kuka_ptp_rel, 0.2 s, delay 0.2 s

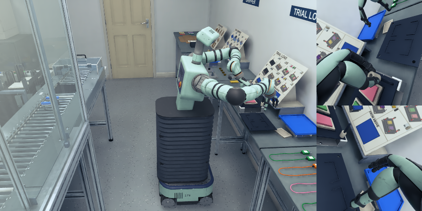R joints 68 98 -55 121 107 -56 29, 474 -291 141, 0 0 -100, 85 52 0, 78, tips 13 -6 104, 18 85 105, 4 84 105. L joints 106 30 -74 120 91 -98 116, 383 -92 146, 0 0 -100, -87 50 0, 10, tips 14 -28 105, 18 -50 105, 3 -51 105. Torso joints 210. Base. Camera -231 -1599 877, 1 88 -47, 100 -3 -3

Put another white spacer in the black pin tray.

R: GRIP(77.5)
L: PTP_REL {A1 -0.35, A2 -0.16, A3 -0.58, A4 0.42, A5 -1.26, A6 -0.17, A7 0.61}
L: GRIP(0.0)
